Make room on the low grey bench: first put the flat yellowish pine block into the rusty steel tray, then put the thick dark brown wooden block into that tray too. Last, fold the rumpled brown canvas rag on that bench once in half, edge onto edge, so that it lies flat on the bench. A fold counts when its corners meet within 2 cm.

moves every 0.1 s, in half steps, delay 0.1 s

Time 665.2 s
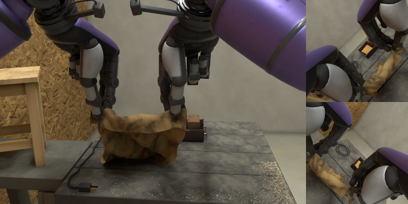C516 R513562450499600501487499599000t530570715i541595717m510587719r482575598l461574589e596545341 L466562454500600502462502408000t526435717i541414719m511414718r482425598l461426589e350548394

R557424474497506497500 L543424481496500500500e525416609
R560426467497506497500 L545424476e527404610
R560428462497506497500 L547424472e530398607
R560432461494506498500 L546428470e533394597
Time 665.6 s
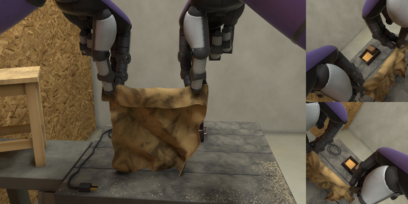C516 R527544445499600502491498600000t530570715i541595717m510587719r482575598l461574589e604540342 L476544450500600502463502407000t526435717i541414719m511414718r482425598l461426589e355531416

R559454460494506498500 L549452467e534406578
R553476462 L548474468496502500500e530424556
R533496475495502496500 L531492478e516458529
R513500490 Le498486510
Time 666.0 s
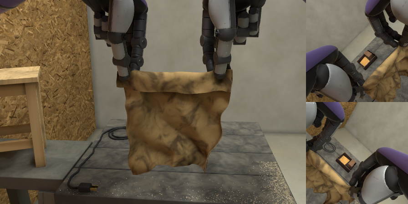C516 R539535437499600501494499600000t530570715i541595717m510587719r482575598l461574589e612536337 L486536444500600502463501407000t526435717i541414719m511414718r482425598l461426589e364511433

hold
hold
hold
hold
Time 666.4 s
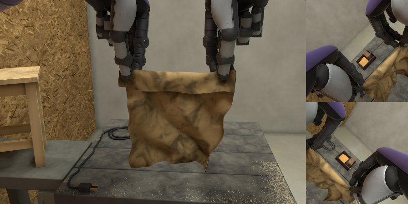C516 R539535436500600500495500600000t530570715i541595717m510587719r482575598l461574589e612536338 L486536444500600500463500407000t526435717i541414719m511414718r482425598l461426589e365509435

hold
hold
hold
hold
